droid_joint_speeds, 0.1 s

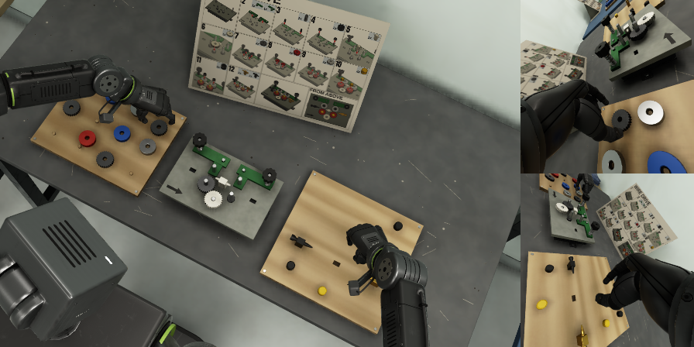R joints 103 87 -119 108 106 -43 -34, 449 -363 147, 0 0 -100, 71 70 0, 11, tips 13 23 104, 13 56 106, 5 36 63, -8 34 55, -18 33 50. L joints 66 47 -89 84 101 -39 -41, 545 164 42, 1 -3 -100, -42 91 -3, 31, tips 12 -9 105, 13 -70 105, 5 -36 63, -8 -34 55, -18 -33 50. Torso joints 809. Base. Camera 34 -251 1396, 35 10 -93, 46 -89 8

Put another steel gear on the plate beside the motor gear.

[0.00, 0.00, 0.00, 0.00, 0.00, 0.00, 0.00, 0.87, 0.000, 0.000, 0.000, 0.000, 0.000, 0.000, 0.000, 0.000, 0.000, 0.000, 0.000, 0.000, 0.000, 0.000, 0.000, -0.13, -0.07, 0.02, -0.15, 0.03, 0.07, -0.15, 0.61, 0.000, 0.000, 0.000, 0.000, 0.000, 0.000, 0.000, 0.000, 0.000, 0.000, 0.000, 0.000, 0.000, 0.000, 0.000, 0.000, 0.000, 0.000, 0.00]
